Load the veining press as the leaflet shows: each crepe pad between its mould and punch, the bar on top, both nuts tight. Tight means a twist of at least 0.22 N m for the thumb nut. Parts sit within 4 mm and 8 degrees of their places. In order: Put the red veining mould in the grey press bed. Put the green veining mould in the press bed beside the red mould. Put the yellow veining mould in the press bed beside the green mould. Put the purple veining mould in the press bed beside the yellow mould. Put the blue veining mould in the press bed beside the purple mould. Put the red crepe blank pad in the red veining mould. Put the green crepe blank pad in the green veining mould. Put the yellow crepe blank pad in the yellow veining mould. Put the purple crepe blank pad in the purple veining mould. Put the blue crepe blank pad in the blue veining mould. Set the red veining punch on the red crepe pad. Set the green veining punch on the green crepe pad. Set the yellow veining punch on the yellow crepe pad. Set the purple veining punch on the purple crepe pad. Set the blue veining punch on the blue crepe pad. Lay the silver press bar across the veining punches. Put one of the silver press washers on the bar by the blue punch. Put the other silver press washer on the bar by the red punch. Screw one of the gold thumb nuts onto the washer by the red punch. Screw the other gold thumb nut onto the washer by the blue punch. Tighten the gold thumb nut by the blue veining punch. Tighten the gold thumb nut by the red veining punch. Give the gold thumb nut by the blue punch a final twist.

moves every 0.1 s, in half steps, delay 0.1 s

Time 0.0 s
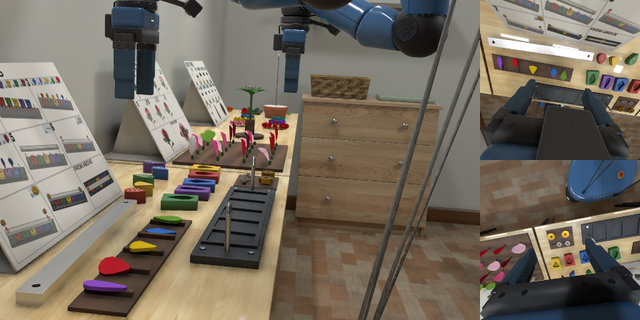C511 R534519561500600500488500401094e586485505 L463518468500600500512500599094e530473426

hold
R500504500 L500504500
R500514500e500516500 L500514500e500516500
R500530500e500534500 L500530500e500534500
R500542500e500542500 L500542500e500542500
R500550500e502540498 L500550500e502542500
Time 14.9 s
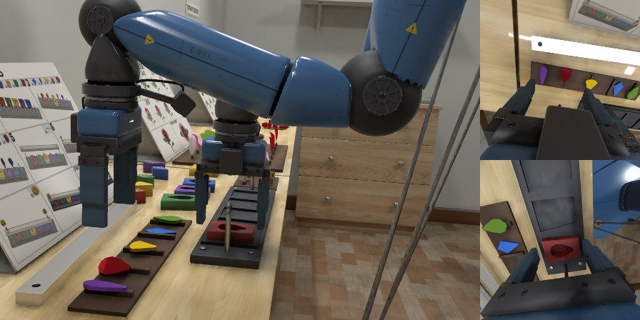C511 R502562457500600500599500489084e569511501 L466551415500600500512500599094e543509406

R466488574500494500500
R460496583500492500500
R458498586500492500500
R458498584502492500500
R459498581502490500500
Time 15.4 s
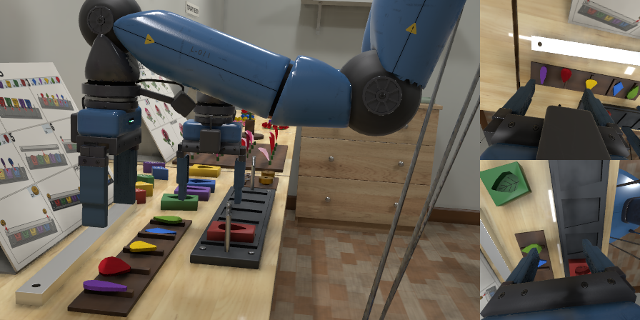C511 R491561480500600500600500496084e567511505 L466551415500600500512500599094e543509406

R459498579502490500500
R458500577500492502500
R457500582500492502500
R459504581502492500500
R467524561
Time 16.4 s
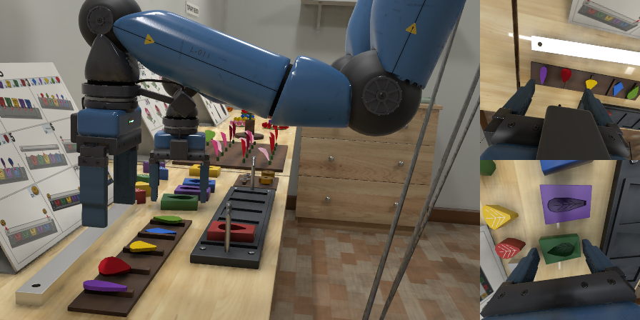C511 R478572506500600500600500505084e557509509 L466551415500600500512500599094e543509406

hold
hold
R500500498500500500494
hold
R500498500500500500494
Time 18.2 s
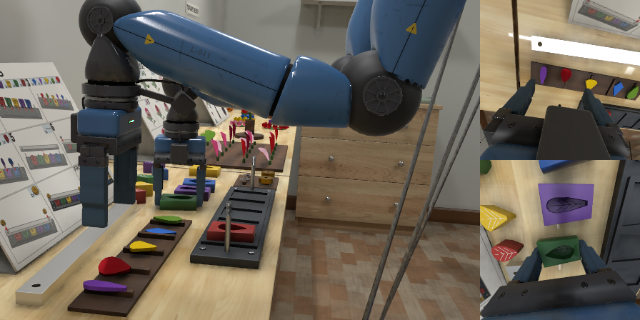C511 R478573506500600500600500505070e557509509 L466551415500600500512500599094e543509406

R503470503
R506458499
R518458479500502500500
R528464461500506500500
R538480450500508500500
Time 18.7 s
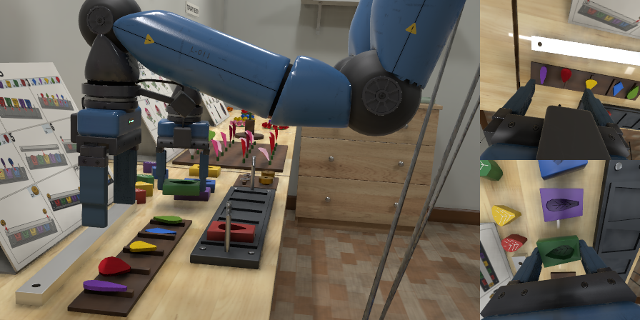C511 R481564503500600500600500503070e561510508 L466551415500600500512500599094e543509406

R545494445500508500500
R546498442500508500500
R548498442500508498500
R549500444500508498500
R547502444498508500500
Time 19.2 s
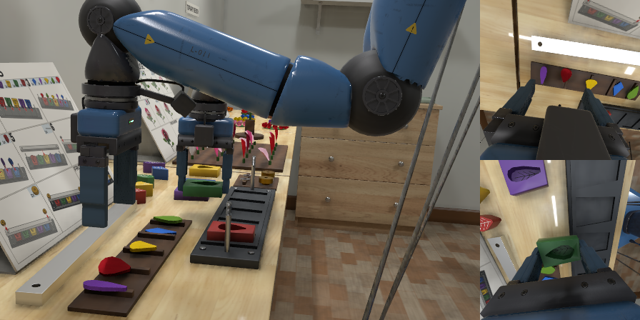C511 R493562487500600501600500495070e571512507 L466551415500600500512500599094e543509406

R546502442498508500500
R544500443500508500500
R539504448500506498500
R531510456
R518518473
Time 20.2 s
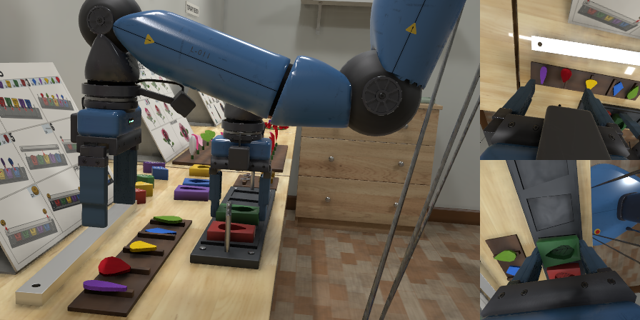C511 R507567470501600500599499488070e577512507 L466551415500600500512500599094e543509406

hold
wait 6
R498502500
R498504498
R498504498
R498502498500502502500
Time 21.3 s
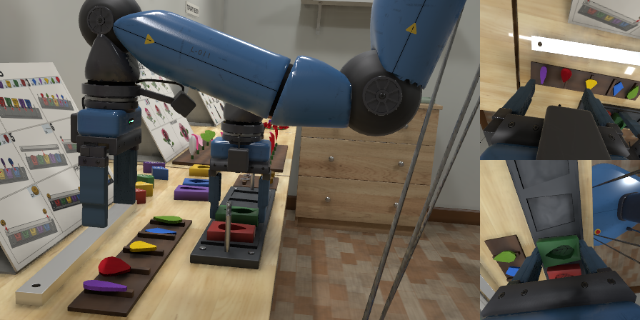C511 R506568469501600500599499488070e576512507 L466551415500600500512500599094e543509406

R500502498
R502502498500500500500
R500504500
R500504500
R500504500
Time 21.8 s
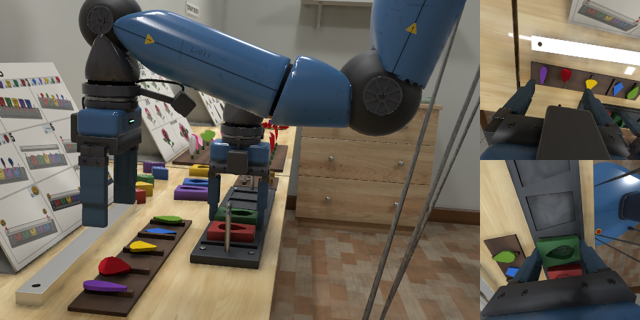C511 R506569469500600500599500488070e576512507 L466551415500600500512500599094e543509406

R502504500
R502502498
R500502498
hold
hold
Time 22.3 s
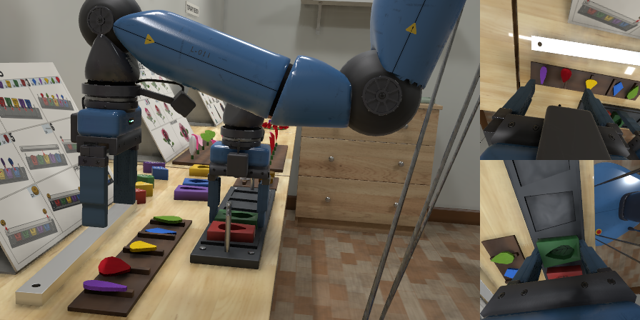C511 R506570469500600500599500488070e576512507 L466551415500600500512500599094e544509406

R500502498500500500514
hold
hold
hold
hold
R500500500
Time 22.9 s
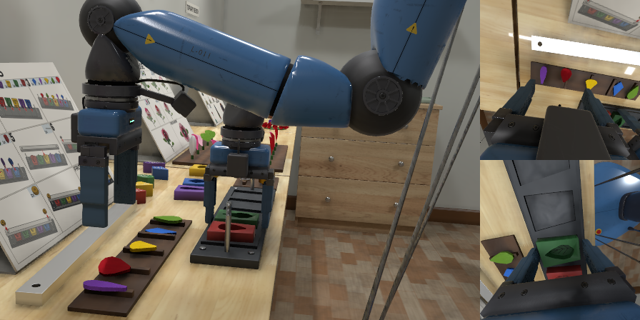C511 R506570469500600500599500488084e576512507 L466551415500600500512500599094e544509406

hold
hold
R500492500
R500480500
R498468509
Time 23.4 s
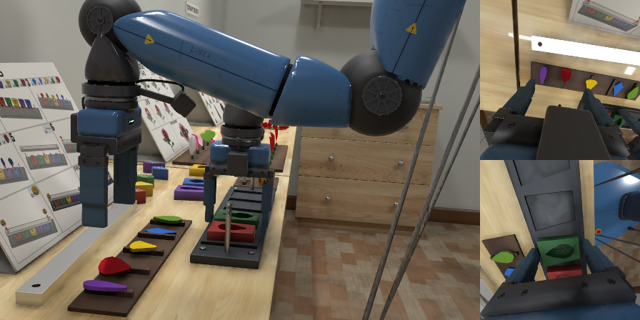C511 R506568469500600500599500488084e576512507 L466551415500600500512500599094e543509406

R493462522
R486470544
R480482564
R476492573
R474496576500502500500
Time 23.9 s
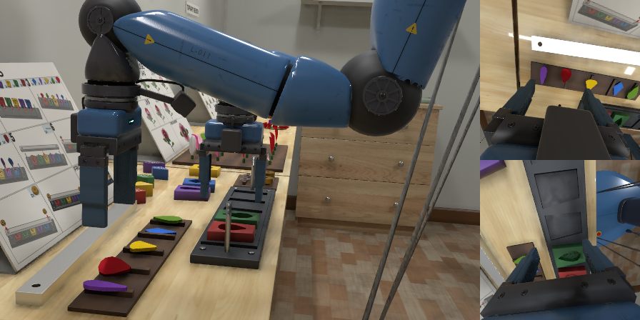C511 R501561484500600500599500488084e577512508 L466551415500600500512500599094e543509406

R475498578
R476498582
R478500581
R479502577
R479500579502502502500
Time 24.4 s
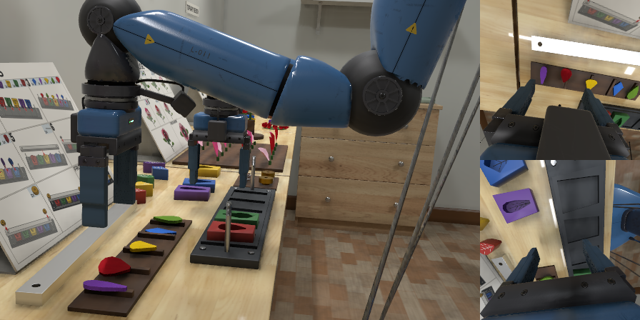C511 R495561504500600499599500487084e574512509 L466551415500600500512500599094e544509406

R479496581
R478496581
R479498579502502500500
R479500579
R481500580
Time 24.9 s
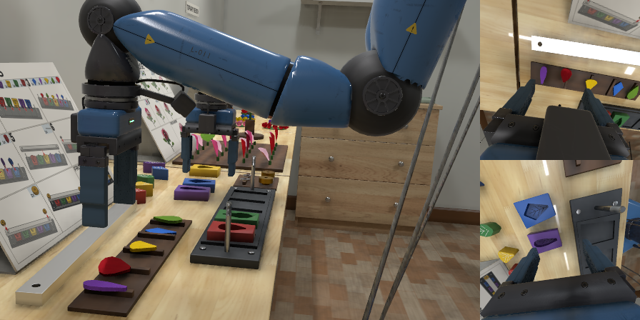C511 R490561527500600500599500486084e568511512 L466551415500600500512500599094e544509406

R486500583
R492500584500502500500
R494500583
R494502581
R496504581
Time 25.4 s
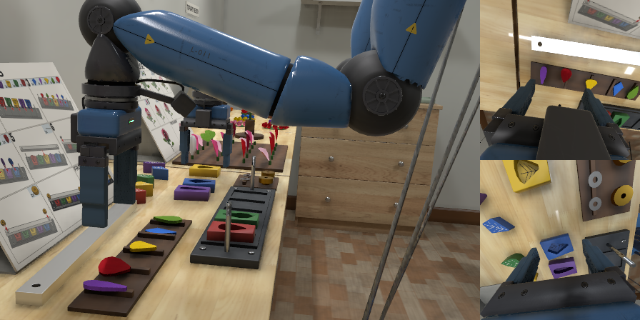C511 R487561550500600499599500485084e560509519 L466551415500600500512500599094e544509406

R496502581502502500500
R494498581
R494496579
R495500579
R497508575
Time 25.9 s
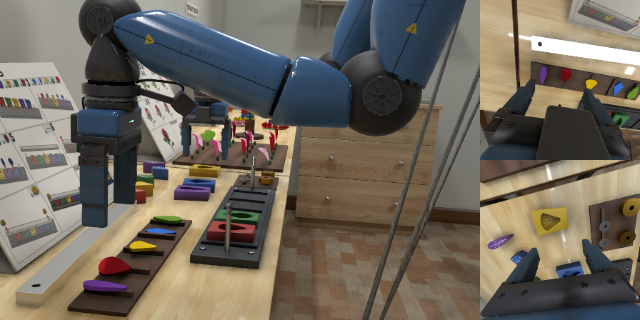C511 R486561573501600500599499484084e552505529 L466551415500600500512500599094e544509406

R498526556
R499544533
R501546514
R501536504
R500522500
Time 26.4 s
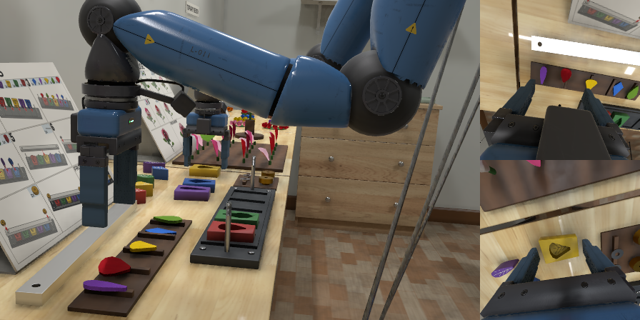C511 R486571581501600500599499484084e549503534 L466551415500600500512500599094e543509406

R500510498
R500504498
hold
hold
R500498500500500502494
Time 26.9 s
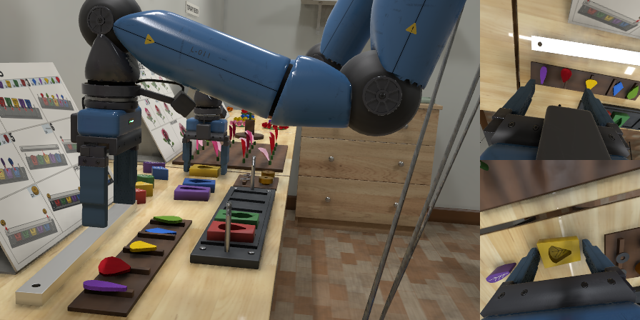C511 R485573581500600500599500484084e549503534 L466551415500600500512500599094e543509406

hold
R500500500500500500494
R500500500500500500494
hold
R500500500500500500494
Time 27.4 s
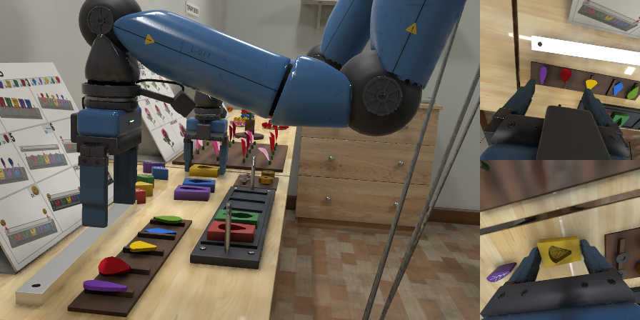C511 R485573581500600500599500484073e549503534 L466551415500600500512500599094e543509406

R500500500500500500494
hold
R500498500500500500494
hold
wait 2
R502490500
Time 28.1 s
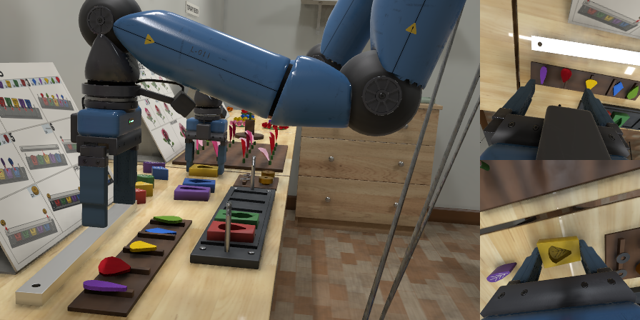C511 R485573581500600500599500484070e549503534 L466551415500600500512500599094e543509406

R502480500
R500468498
R500456492
R504456470
R505464450
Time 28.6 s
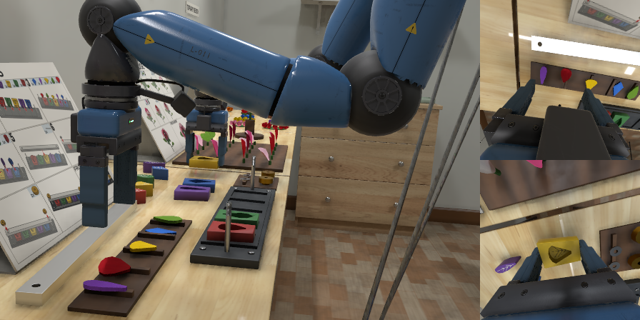C511 R485565580500600500599501484070e551504531 L466551415500600500512500599094e543509406

R505476433
R505488423
R505498423
R508500426498498498500
R508500426
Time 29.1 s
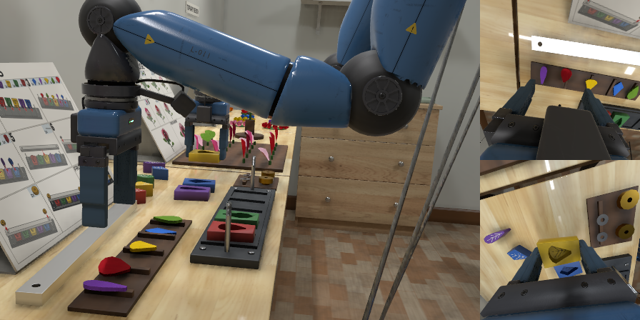C511 R487561558500600500599500485070e558508522 L466551415500600500512500599094e543509406

R508500426
R510502426500498500500
R510502426
R508500426
R508498426
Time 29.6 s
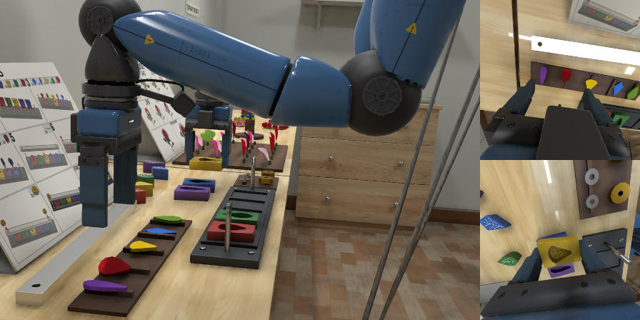C511 R489561540500600501599500486070e565511514 L466551415500600500512500599094e543509406

R512498427498498500500
R518498426
R525498429
R528500432500498500500
R530502432
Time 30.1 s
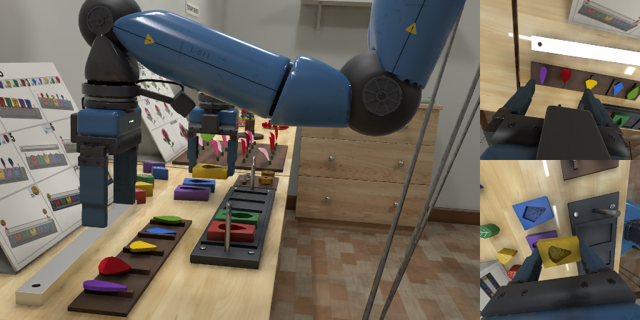C511 R494560519500600500599500487070e574512510 L466551415500600500512500599094e543509406

R531504431
R533504431
R533502431498498500500
R533502431
R531502431
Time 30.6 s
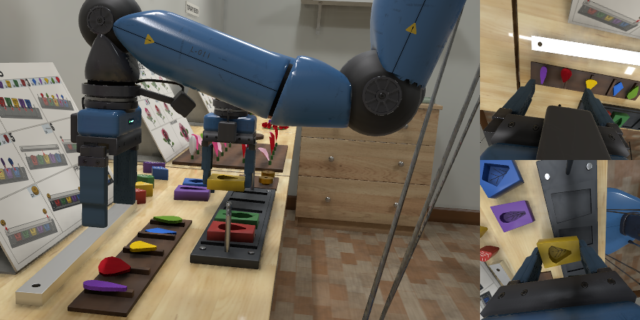C511 R503561500499600501599501488070e582512510 L466551415500600500512500599094e543509406

R525506439
R519510450
R514516470
R507522486
R501518496
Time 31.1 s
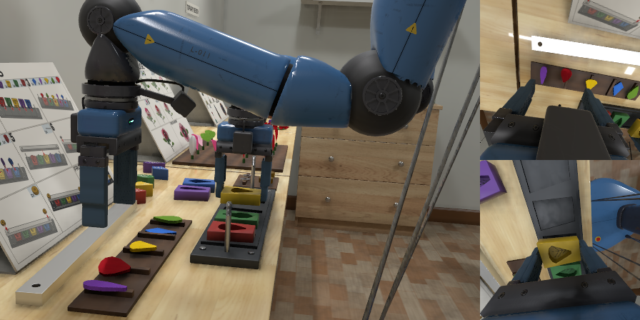C511 R508565487500600500599500488070e585512511 L466551415500600500512500599094e543509406

R500510500
hold
hold
hold
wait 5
R500502500
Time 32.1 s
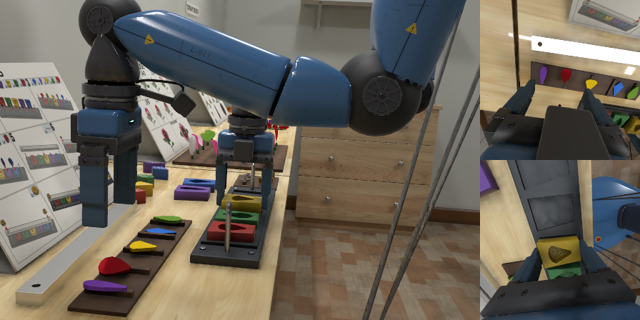C511 R508567487500600500599500488070e585512511 L466551415500600500512500599094e543509406

R500504500
R500504500
R498504500
R498504500
R500504500
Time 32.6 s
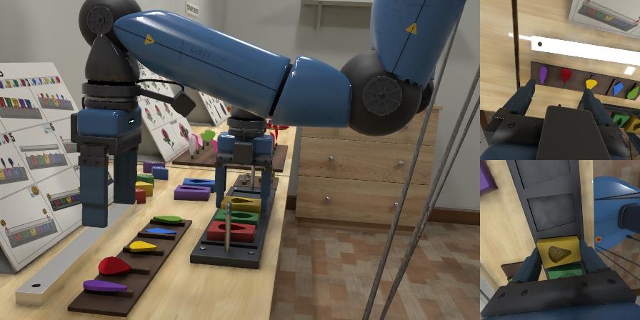C511 R508568487500600500599500488070e584512511 L466551415500600500512500599094e543509406

hold
R500502502
R500504502
hold
R500504500
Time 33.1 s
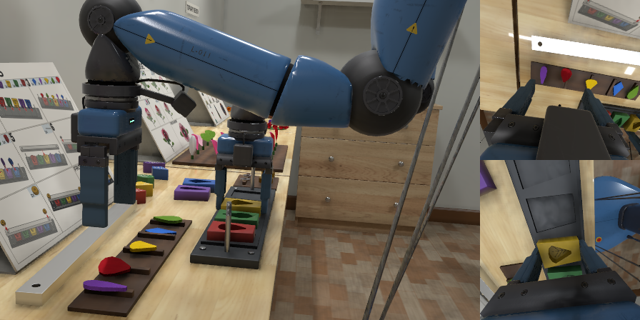C511 R508569487500600500599500488070e585512511 L466551415500600500512500599094e544509406

hold
R502500500
hold
R500500500
hold
R500500500500500500514
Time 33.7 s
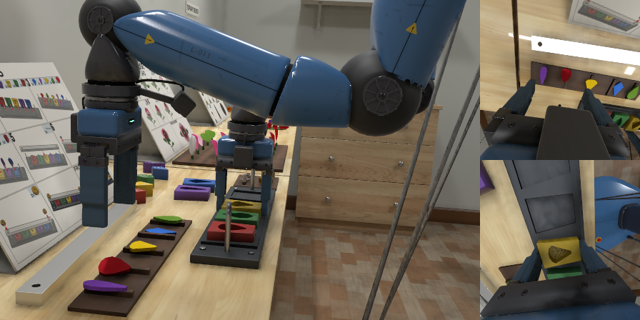C511 R508570487500600500599500488070e585512511 L466551415500600500512500599094e543509406

hold
hold
hold
hold
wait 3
R500492500
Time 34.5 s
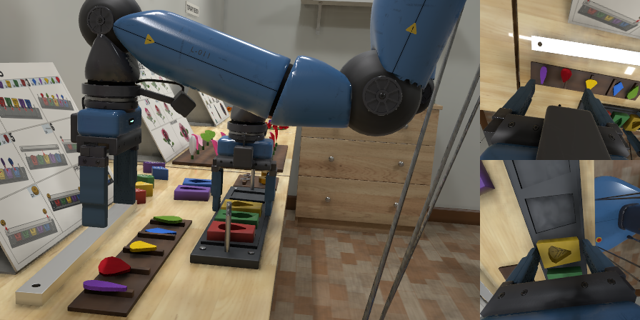C511 R508570487500600500599500488084e585512511 L466551415500600500512500599094e543509406

R498482500
R494470508
R488464517
R474472537
R461482554500498498500
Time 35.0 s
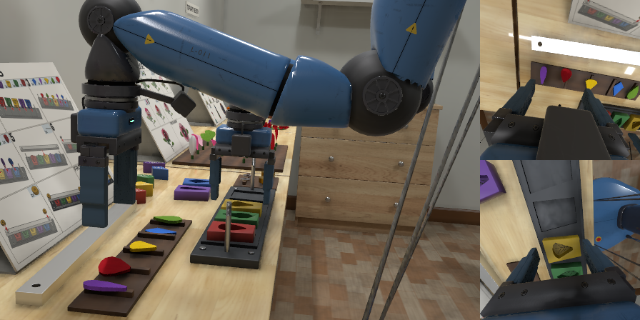C511 R506563490499600500599501488084e582512510 L466551415500600500512500599094e543509406

R458492559
R458496559502496500500
R456500559
R457502561500498502500
R459500563500496502500
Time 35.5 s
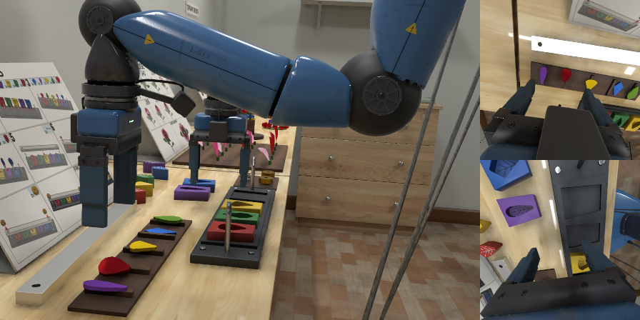C511 R494562506500600500600499491084e572512510 L466551415500600500512500599094e543509406

R461500562
R459504561502498500500
R460510558
R472528541
R486542522
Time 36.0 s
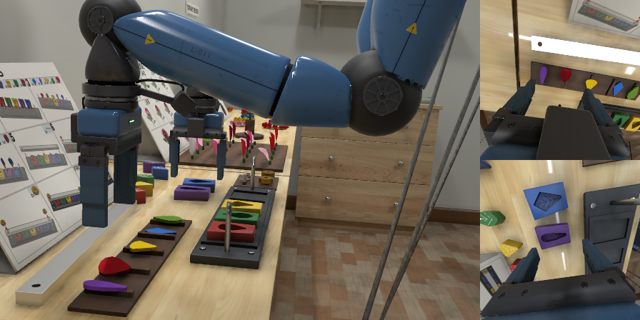C511 R483564523501600500600499493084e561510512 L466551415500600500512500599094e544509406

R496540509
R502532502
R504520499
R503510497
R502504500
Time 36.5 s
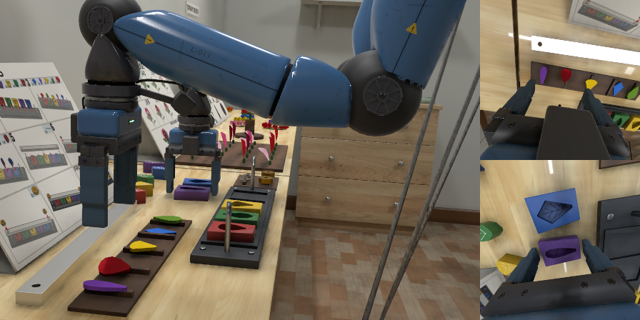C511 R482573525500600500600500493084e561510513 L466551415500600500512500599094e543509406

hold
hold
R500498498500498500494
hold
R500500500500500500494
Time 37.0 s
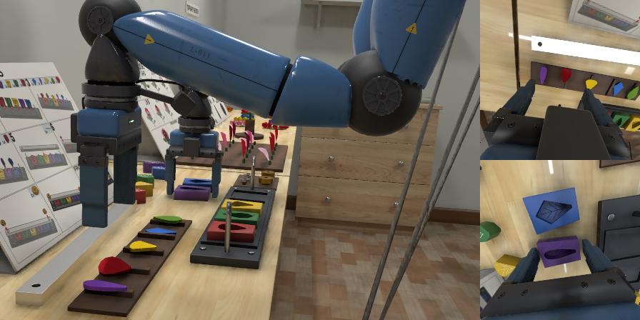C511 R483573525500600500600500494084e561510513 L466551415500600500512500599094e543509406

hold
R500500500500500500494
hold
R500498500500500500494
hold
R500500500500500500494
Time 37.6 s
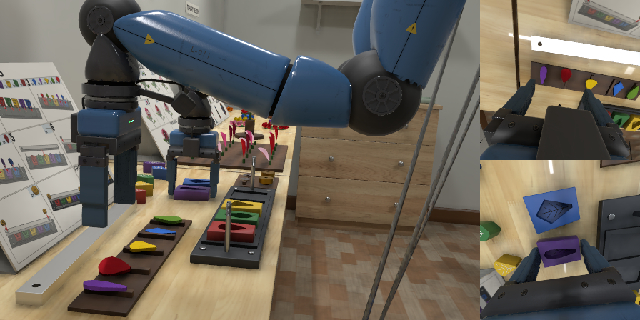C511 R482573525500600500600500494072e561510513 L466551415500600500512500599094e543509406

R500500500
R500500500500500500494
hold
R500500500500500500494
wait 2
R500492500
R500484500
R502472500
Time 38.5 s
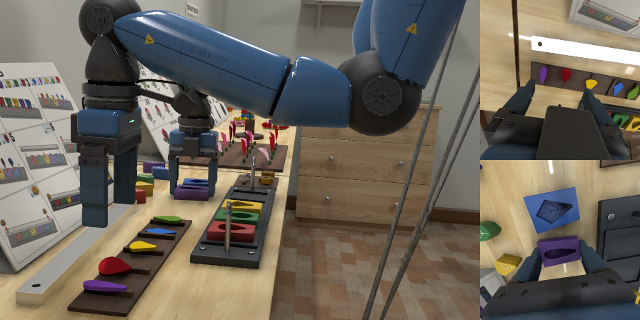C511 R482572525500600500600500494070e561510513 L466551415500600500512500599094e543509406

R505460497
R517456486500502500500
R533460472
R543476465500502500500
R551492462500504500500
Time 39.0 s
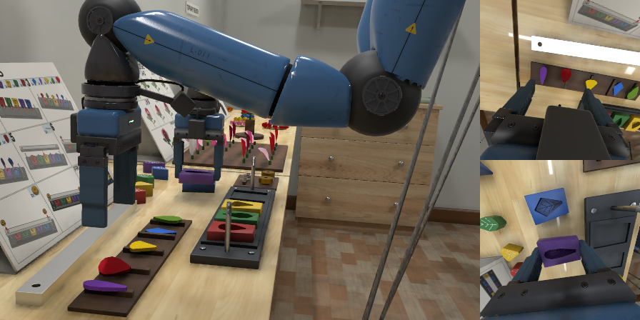C511 R487562520500600500600500493070e568511511 L466551415500600500512500599094e543509406

R555500461
R554502459498502500500
R554502457498504500500
R554502457
R548506460500502498500
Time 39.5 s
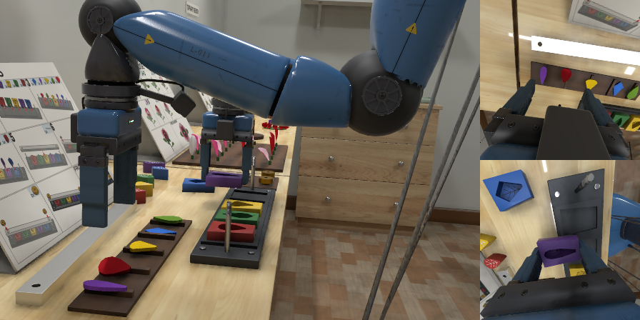C511 R502562509499600500599501489070e584512510 L466551415500600500512500599094e543509406

R539508466
R524514480
R513520495
R506518501
R500510502
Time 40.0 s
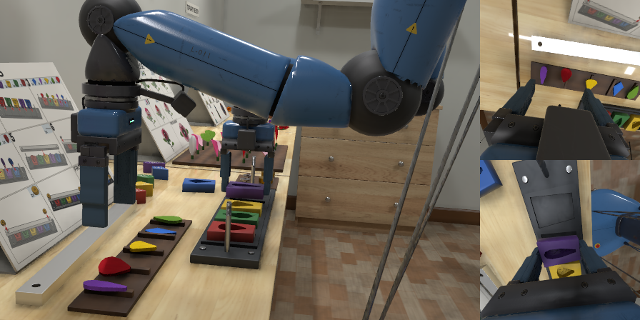C511 R510566503500600500599500488070e590512510 L466551415500600500512500599094e543509406

hold
R500500500
hold
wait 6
R500502500
R500504500
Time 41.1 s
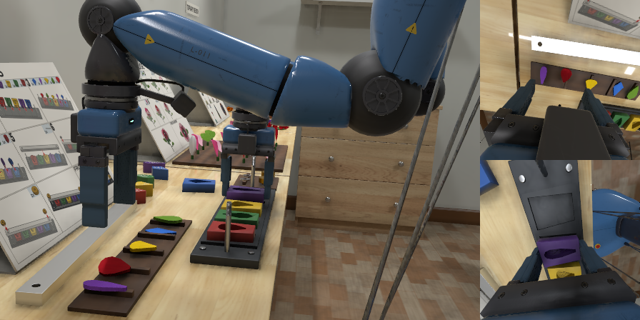C511 R510567503500600500599500488070e590512510 L466551415500600500512500599094e543509406

R500504500
R500502500
R500502500
R502504500
hold
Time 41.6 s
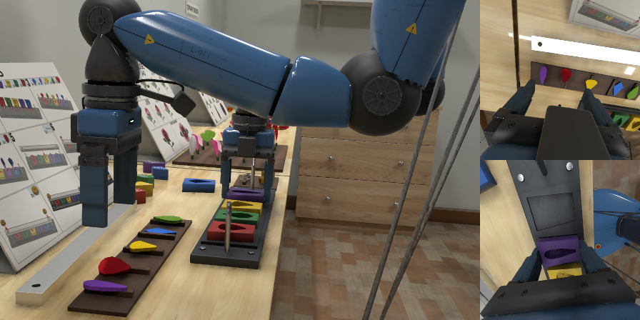C511 R510568503500600500599500488070e590512510 L466551415500600500512500599094e543509406

R500502500
R500502500
R500504500
hold
R500502502
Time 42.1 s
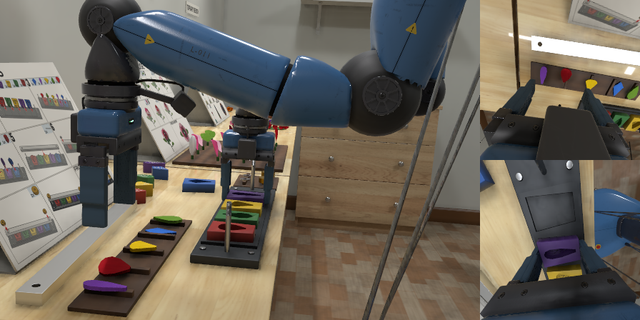C511 R510569503500600500599500488070e590512510 L466551415500600500512500599094e543509406

hold
hold
hold
R500498500500502500514
hold
hold
